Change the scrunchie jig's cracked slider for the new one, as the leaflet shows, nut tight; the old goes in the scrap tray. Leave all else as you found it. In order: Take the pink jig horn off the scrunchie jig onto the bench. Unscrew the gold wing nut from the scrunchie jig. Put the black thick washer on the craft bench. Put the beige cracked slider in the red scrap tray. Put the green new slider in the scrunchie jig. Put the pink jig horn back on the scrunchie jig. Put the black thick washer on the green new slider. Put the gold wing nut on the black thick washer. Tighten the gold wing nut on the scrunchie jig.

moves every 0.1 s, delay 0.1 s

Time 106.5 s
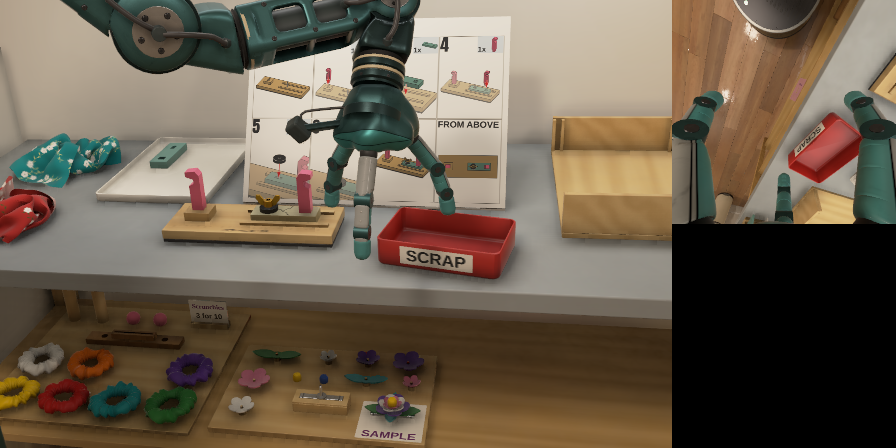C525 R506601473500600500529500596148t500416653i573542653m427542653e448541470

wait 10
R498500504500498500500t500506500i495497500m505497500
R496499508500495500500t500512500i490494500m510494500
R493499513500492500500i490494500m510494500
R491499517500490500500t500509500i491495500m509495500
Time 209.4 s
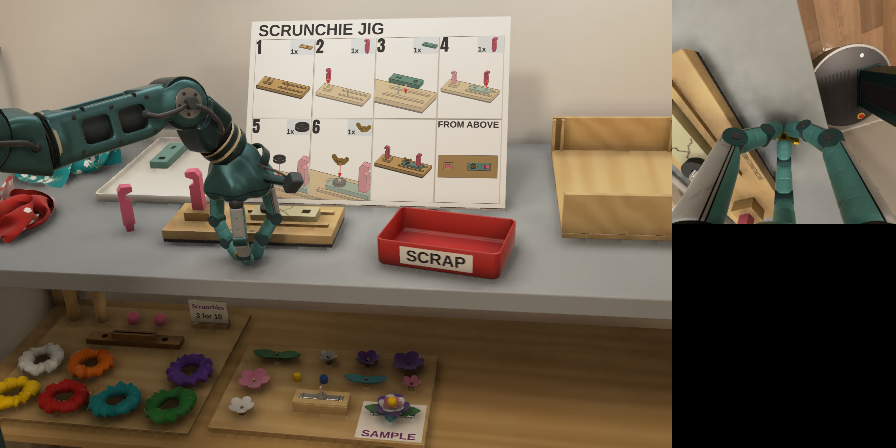C525 R460629507501600500412500452008t500489653i509505653m485509653e396563455

R500500500t499506497i493499497m510492495
Rt499506497i493499497m510492495
Rt499506497i494499497m510492494
Rt499506497i494500497m510492494
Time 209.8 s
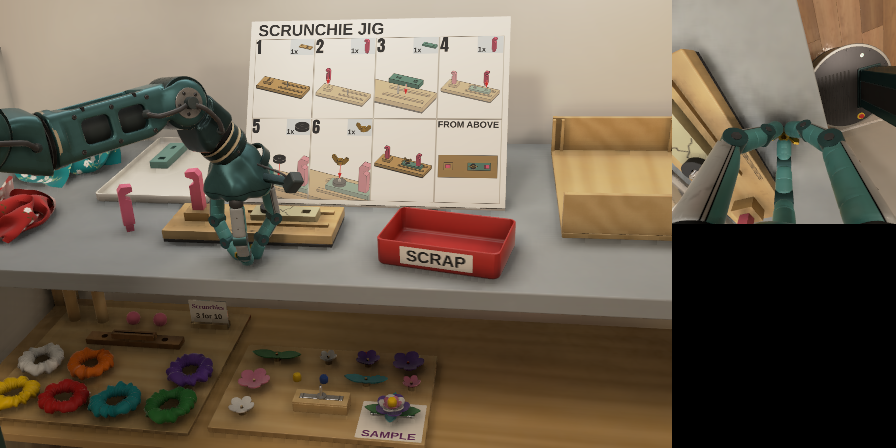C525 R460629507500600500412500452008t500490652i509505653m485509653e396563455

Rt499506497i494500497m510492494
Ri494500498m510492495
Rt500504499i496500499m507495497
Rt500501500i499500500m502499500
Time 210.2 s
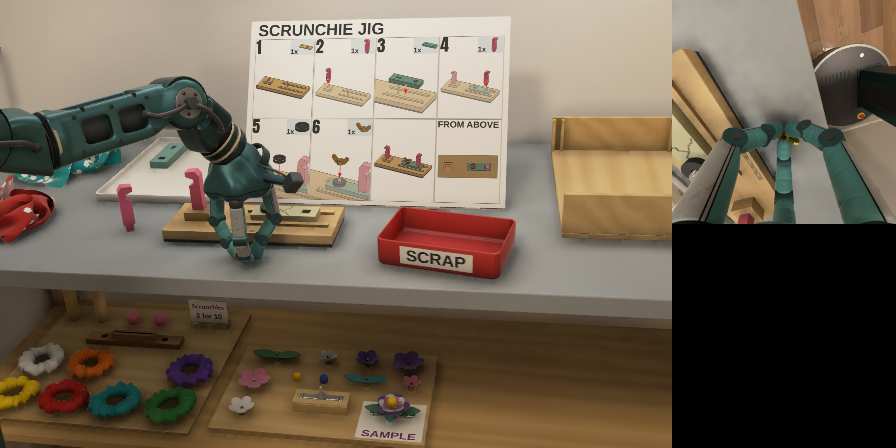C525 R460629507500600500412500452008t500490652i509505652m485509653e396563455

R500499500t500499500i501500500m499500500
Rt500499500i501501500m499501500
Rt500498499i502501499m499501499
Rt500497499i503501499m498501499
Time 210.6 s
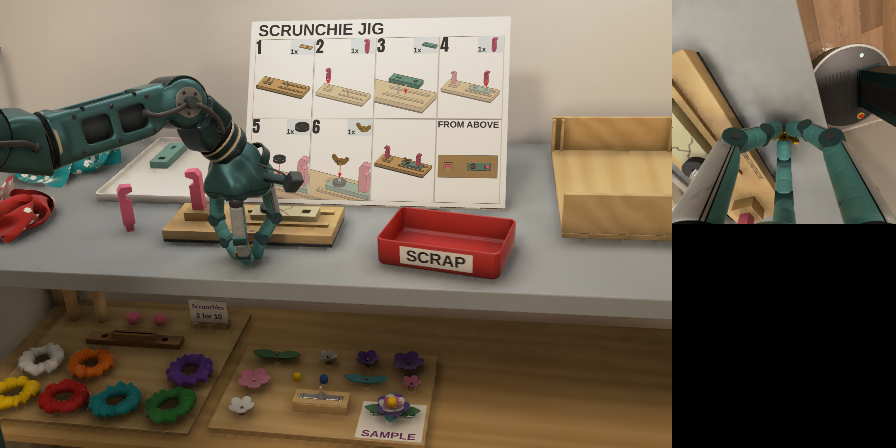C525 R460628507500600500412500452011t500488653i510506653m483510654e396563455

Rt500491499i507504500m495503499
Rt500487500i512507500m491505499
Rt500483501i515509501m487507500
Rt500486500i513508500m489506500
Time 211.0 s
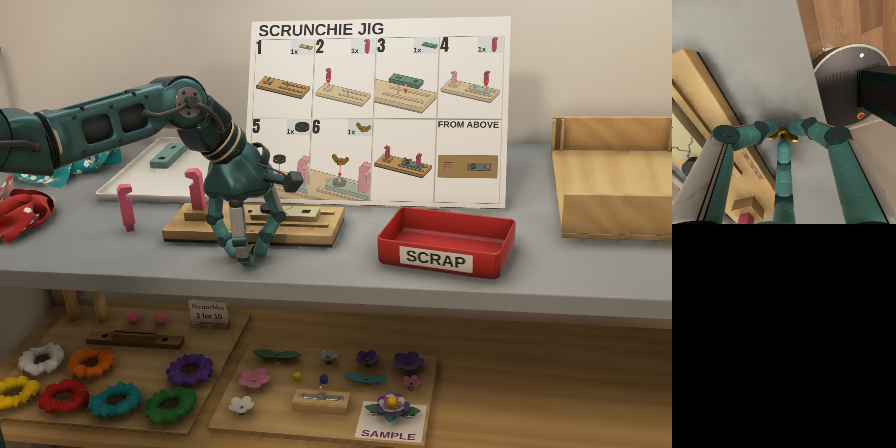C525 R460628507500600500412500452024t500480652i515509652m479512652e396563455

Rm494504500
Rm499501500
Rt500499500i502501500m501499500
R500499500t500503500i498499500m503498500
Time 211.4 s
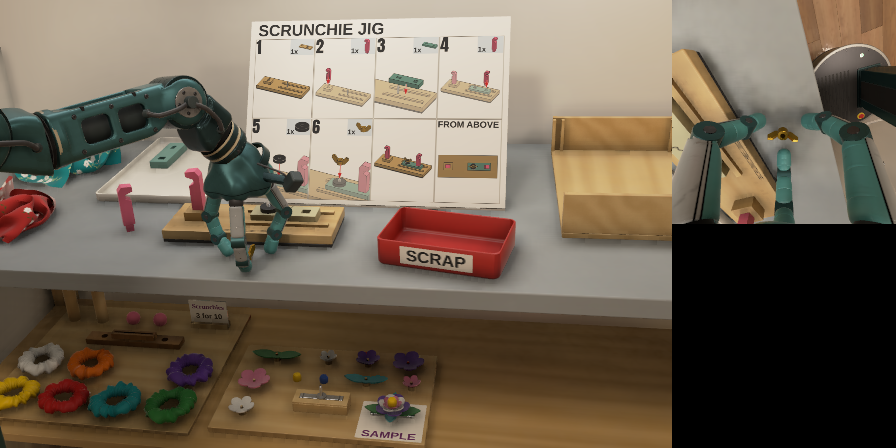C525 R460628507500600500412500452050t500467652i528516652m470517652e396563455

R499496499t500502500
R499493499t500500501i500500501m501500500
R500490500t500501500i499500500m501499500
R501486501t500504499i495497498m505497498
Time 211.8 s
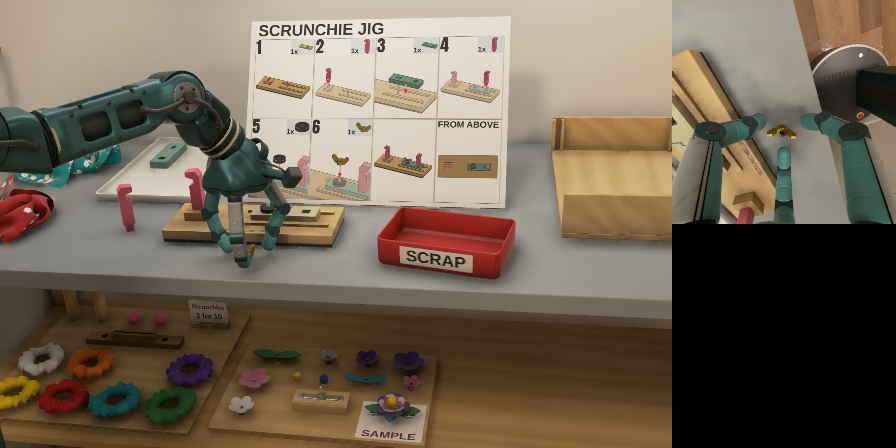C525 R460626507501600500412500452047t500468653i527516653m472516652e395563455

R501483502500502500500t500501500i499499500m501500500
R502482504500505500500t500503499i495497499m504498499
R503484508500509500500t500499501i502501501m499501501
R504487512500513500500
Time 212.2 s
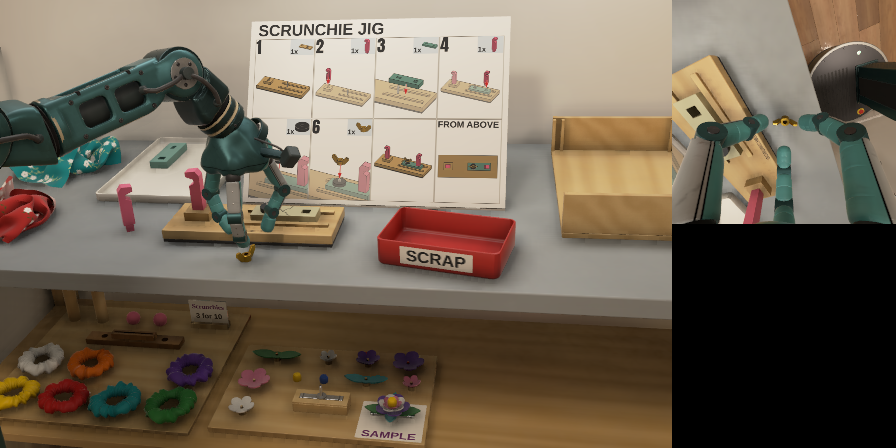C525 R461619509501600500410501457040t500471652i524514652m475514652e396563456

R505488513500515501500
R504490513500515501500
R504493515500515500500
R504496517500515500500
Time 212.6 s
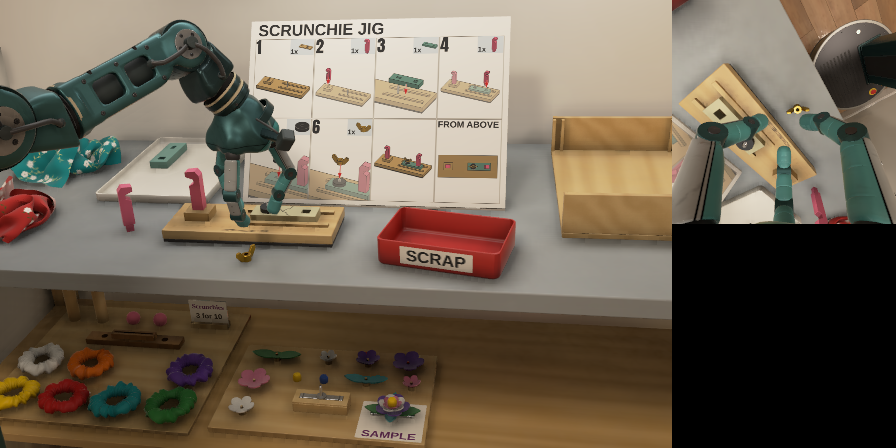C525 R462614514500600500402500478043t500470653i526515652m474515652e400562461

R505499518500515500500
R505500518500515500500
R505500519500515500500
R505501519500514500500
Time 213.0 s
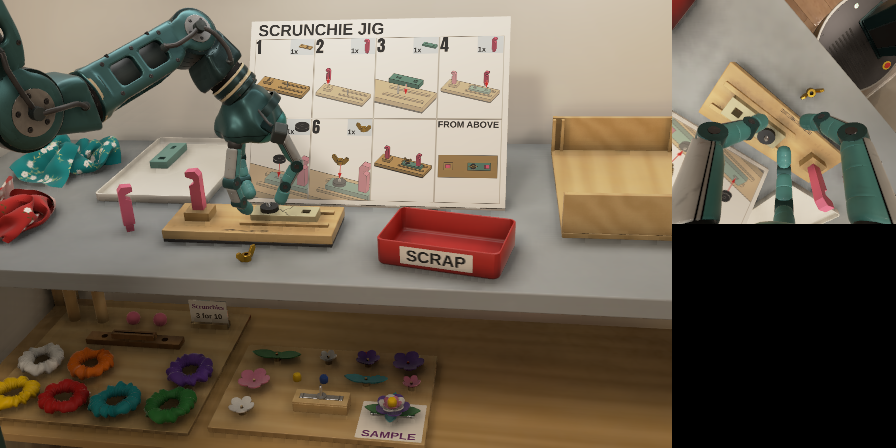C525 R464614521500600500400500499043t500470653i526515652m474515652e406560469

R505503516500513500500
R504505514500511500500
R503508509500506500500
R501510505
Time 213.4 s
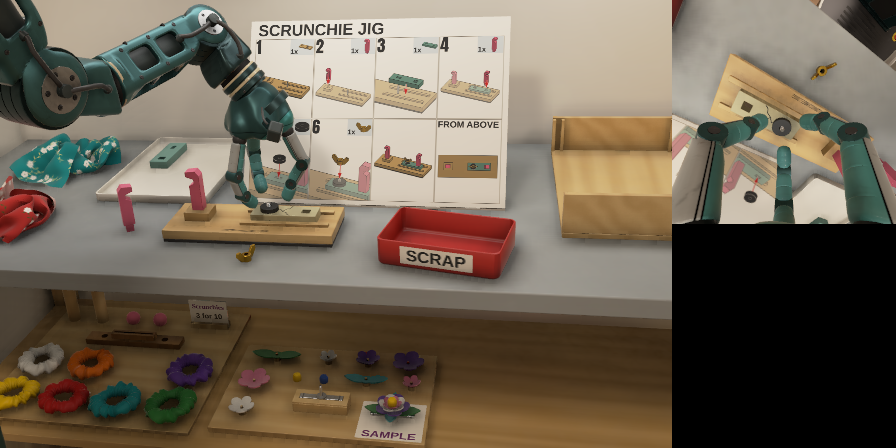C525 R467615529500600500402500520043t500470653i526515652m474515652e411557478

R501509503
R501507502
hold
R500501500
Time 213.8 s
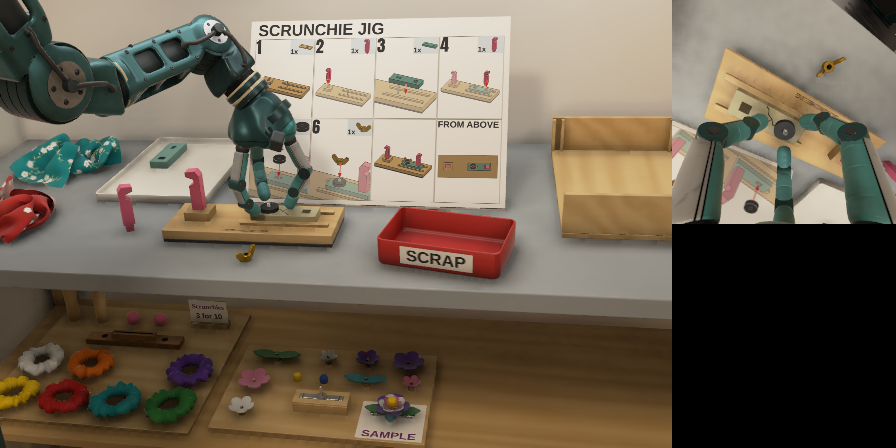C525 R467619530500600500402500520043t500470653i526515652m474515652e412556480

hold
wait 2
R499501501
R498502501
R499502501
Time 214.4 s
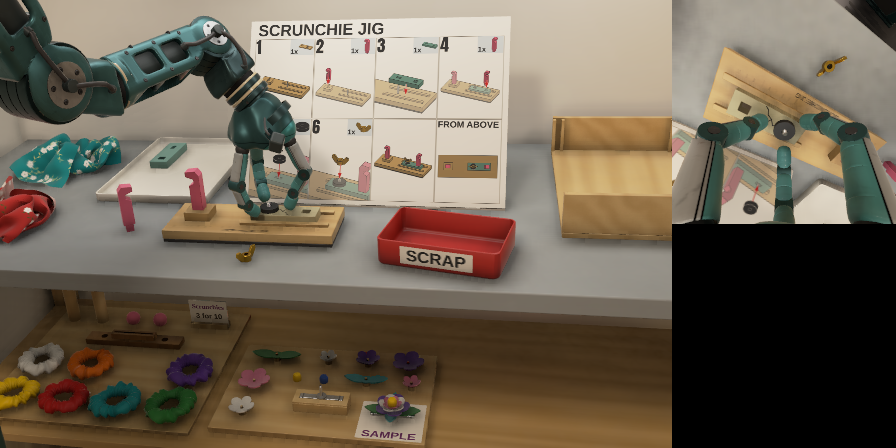C525 R467619530500600500402500520043t500470653i526515652m474515652e412556480

R499502500
hold
R499502499
hold
R500500500
hold
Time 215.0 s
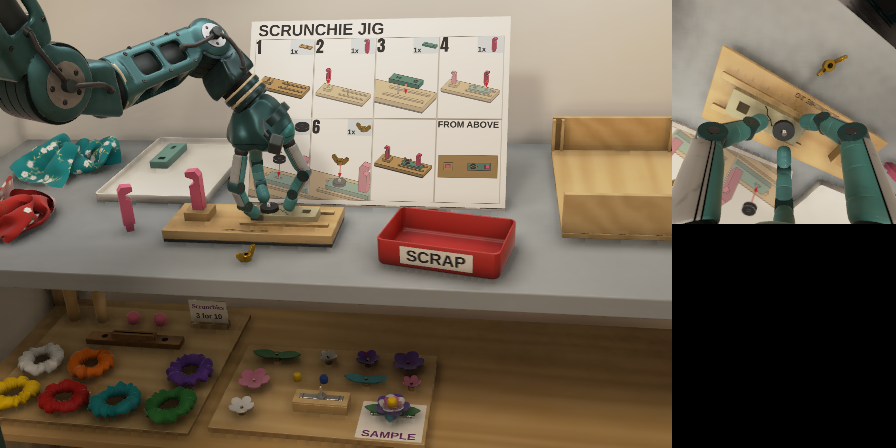C525 R467620530501600500402501520043t500470653i526515652m474515652e411556480

Rt500500499
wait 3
Rt500502501i497498500m502499500
Rt500503501i496498500m504498500
R499500500t500504500i496498500
R499500500t500505500i496498500m504498500
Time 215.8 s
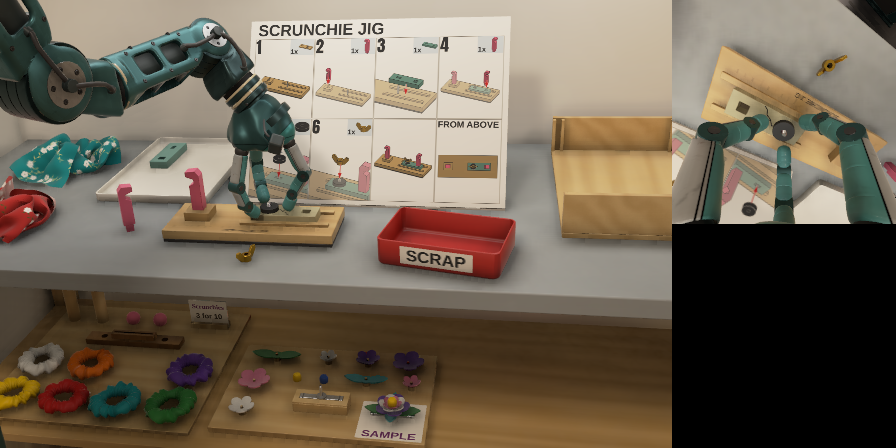C525 R467620531500600500402500520040t500471653i524514652m475514652e412556480

Rt500505500i496498500m504498500
Rt500505500i496498500m504498500
Rt500505500i496498500m504498500
Rt500505500i501500500m499500500
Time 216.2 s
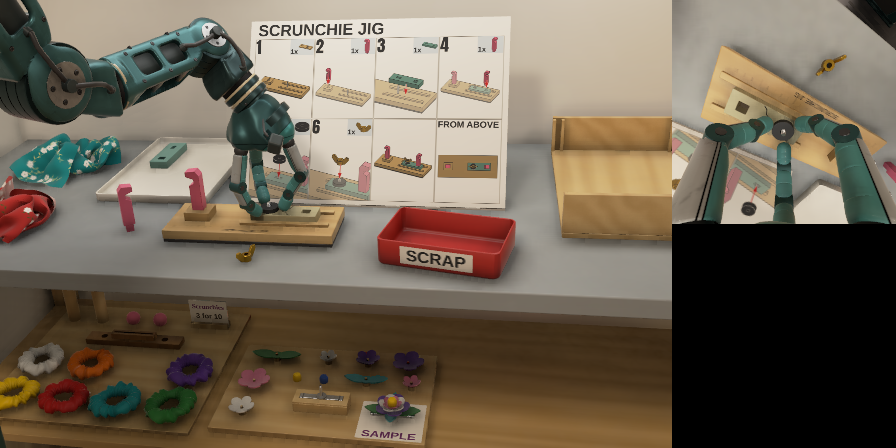C525 R466620531500600500402500520030t500477652i520512653m480512652e411556480

Rt500505500
Rt500501500i497498499m502499500
Rt500504498i493496498m507496498
Rt500505497i490494496m510494496
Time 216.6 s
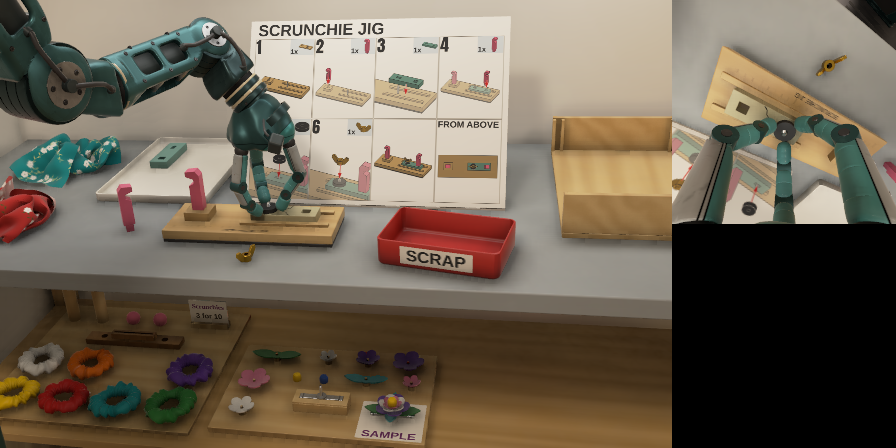C525 R467620530500600500402500520027t500481653i520512653m480512652e412556480

hold
Rt500505498m506496498
Ri494497498m505497498
hold
R500500500i495497498
R500500500
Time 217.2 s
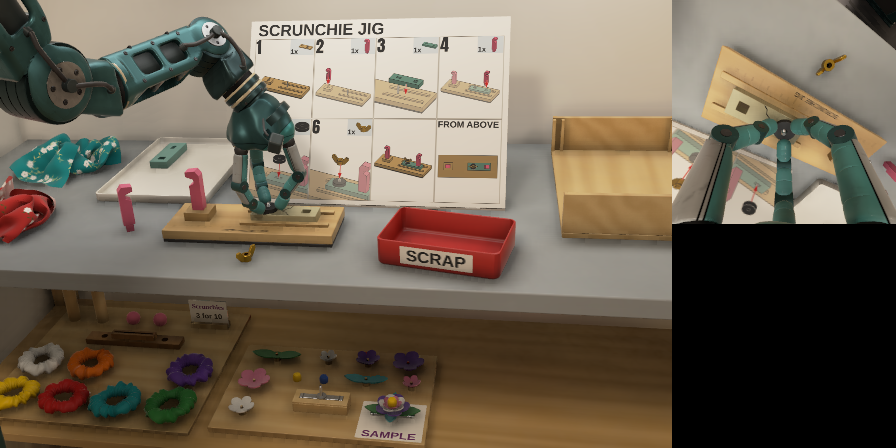C525 R467620531500600501402500520019t500482652i516509651m484509652e412556480

R500499500
R500499499i495497498m504498498
R500498499
R501497500i498499499m503498499
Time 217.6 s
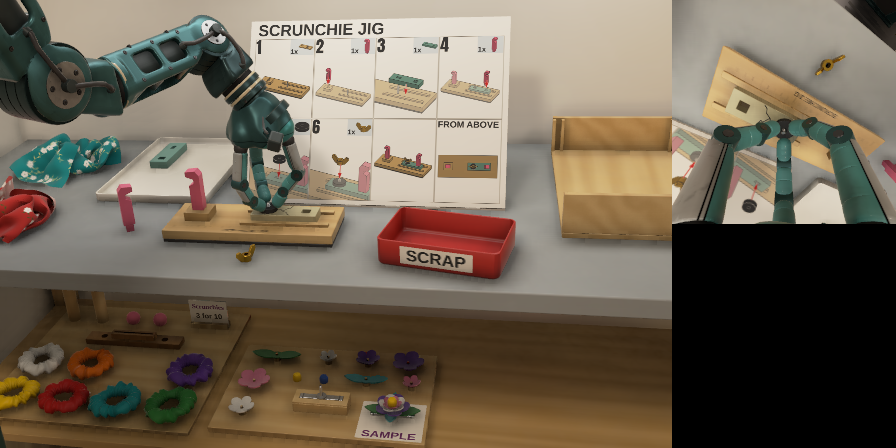C525 R466619530500600500402500520014t500486650i513508650m486508651e411557480

R501496500t500500501i499499500m502499500
R501495499t500499501i500500501m501500500
R500494499
R500495500t500501500i498499500m502499500
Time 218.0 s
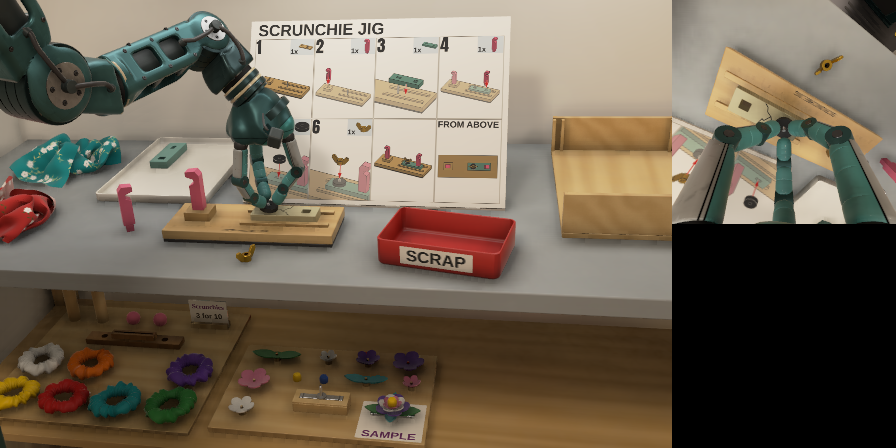C525 R467617530500600501402500520013t500485651i513507651m487508651e411557479

R500501500t500502499i497498498m503499499
hold
R500501500t500502499i498499499m502499499
Rt500501500
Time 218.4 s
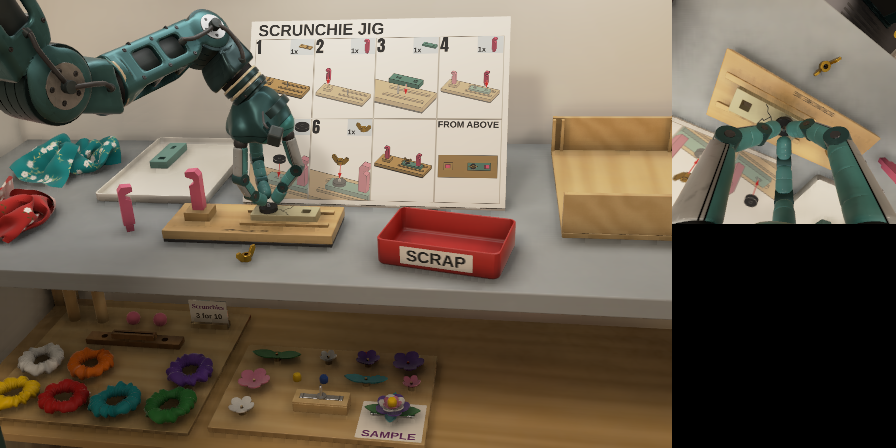C525 R467617530500600500402500520009t500487651i510506650m489506650e411557479

hold
Rt500501500m501499500
Rt500500502i501501503m499501503
Rt500501502i500500503m499500503
Rt500502501m500500502
Rt500504500i496498500m503498500
Rt500505500i495497500m504497500
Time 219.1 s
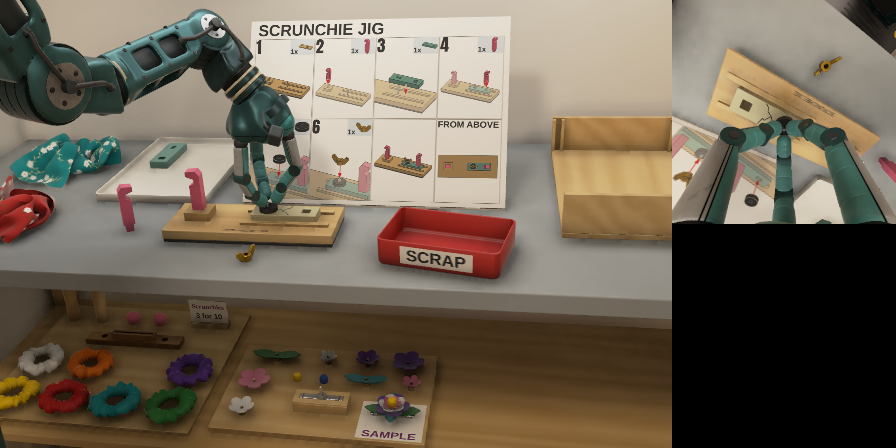C525 R467617530500600500402500520007t500488652i510506653m489506653e411557479

Ri495497500m504498500
Rt500504500m504498500
Rt500495503i504502502m496502503
Rt500471508i523513507m476514507
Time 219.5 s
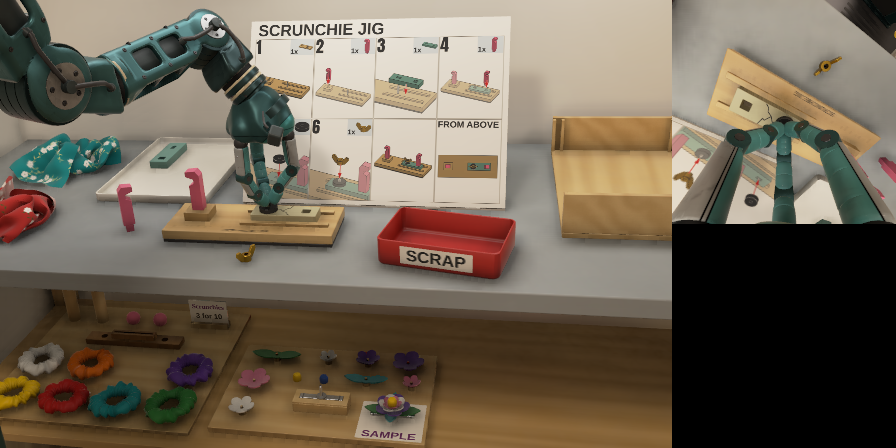C525 R467617530500600500402500520001t500492653i507504654m492505653e411557479

Rt500448506i548528505m457525506
Rt500441500i554531500m444532498
Rt500455495i547527493m458524495
Rt500474494i528516492m474515493
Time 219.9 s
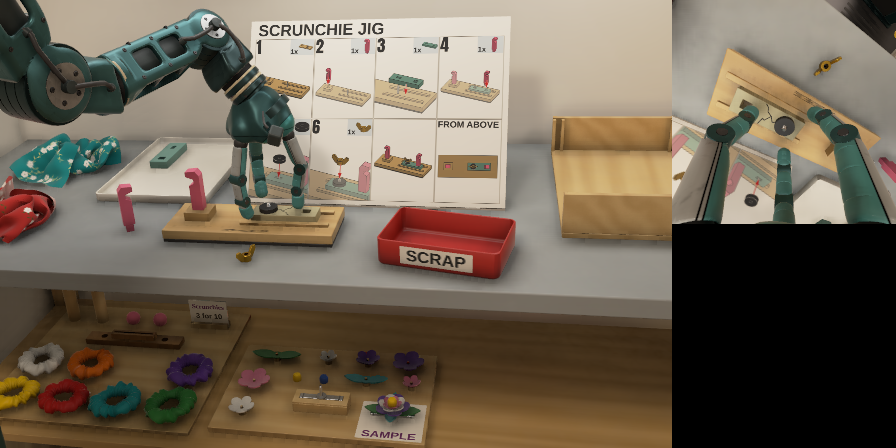C525 R467617530500600500402500520088t500446661i545526661m456525660e411557479

Rt500484495m486508495
Rt500490496
hold
Rt500502499i499500499m500500499
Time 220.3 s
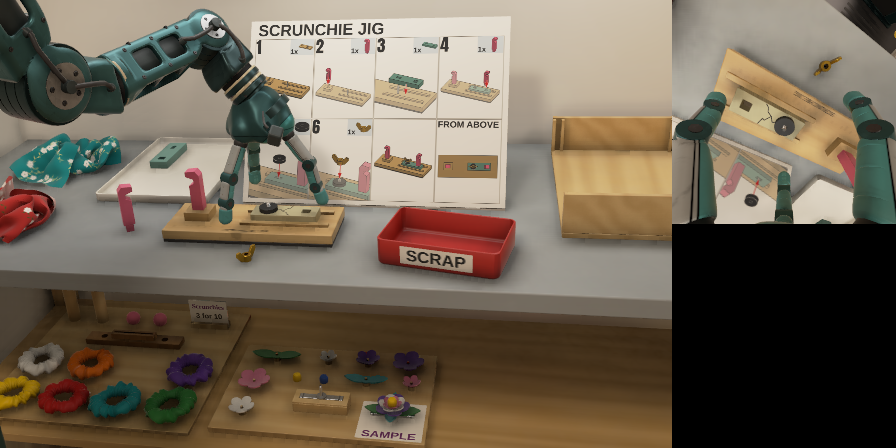C525 R467617530500600500402500520148t500417654i572542653m429541653e411557479

Rt500513500i494497500m506497500
Rt500514500i490494500m510494500
Rt500511500i490494500m510494500
Rt500506499i491495499m509495499
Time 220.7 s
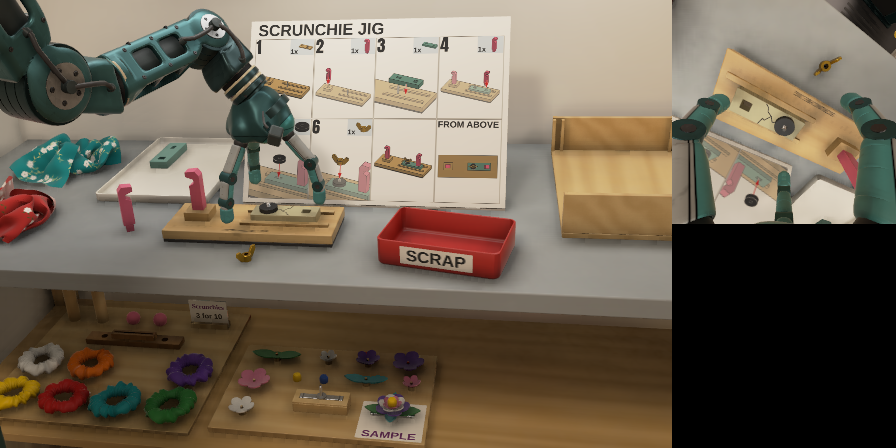C525 R467617530500600500402500520136t500426653i567539653m433539653e411557479

Rt500505499i491495499m509495499
Rt500504500i491495500m509495500
Rt500505500i490494500m510494500
Rt500507500i489494500m511494500
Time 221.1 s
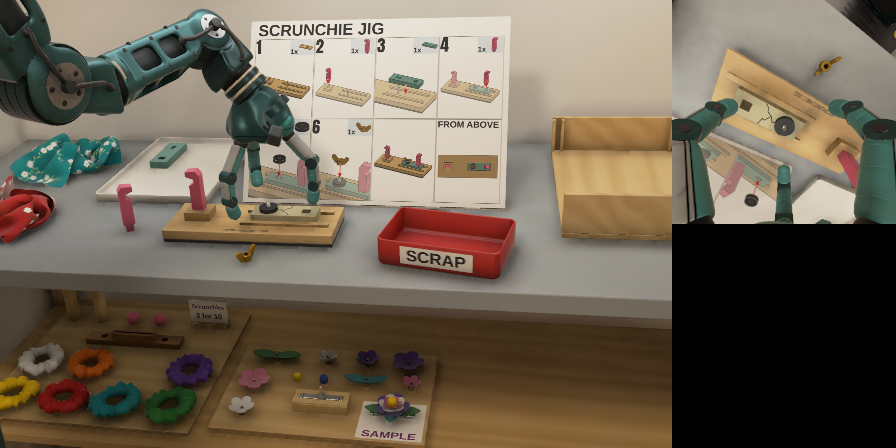C525 R467617530500600500402500520113t500433652i556532652m445532652e411557479

Rt500508500i490494500m510494500
Rt500508500i490494500m510494500
Rt500508500i490494496m510494496
Rt500508500i490494492m510494492
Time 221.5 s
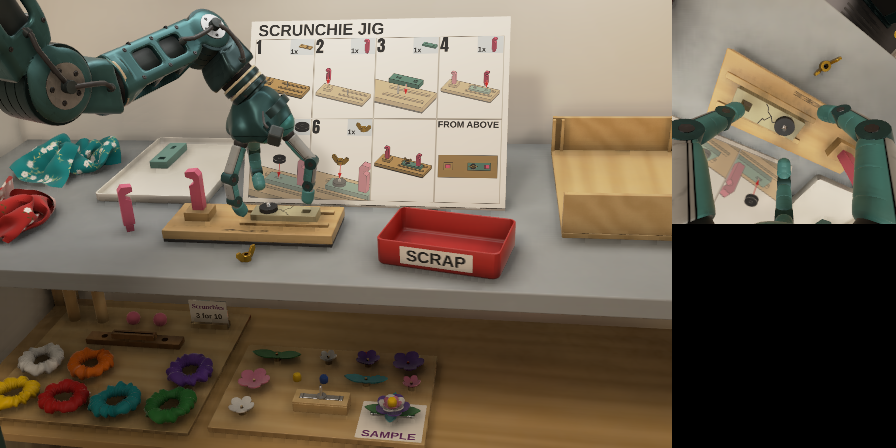C525 R467617530500600500402500520090t500442652i544525653m456525652e411557479

Rt500508500i490494488m510494488
Rt500510498i489494487m511494487
Rt500512493i491495491m509495491
Rt500512490i496498495m504498495
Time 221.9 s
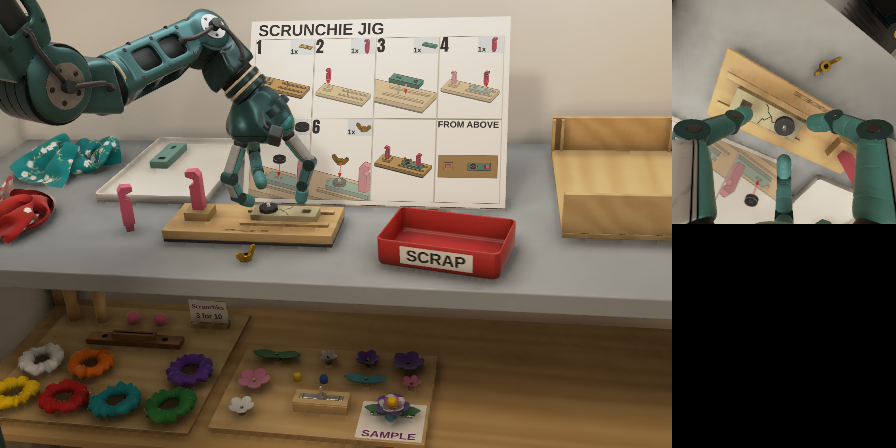C525 R467617530500600500402500520062t500452652i530518641m470517641e411557479

Rt500511488i497498499m503499499
Rt500512491i499500500m501500500
Rt500505500i496498499m504498499
Rt500495504i499499500m501499500
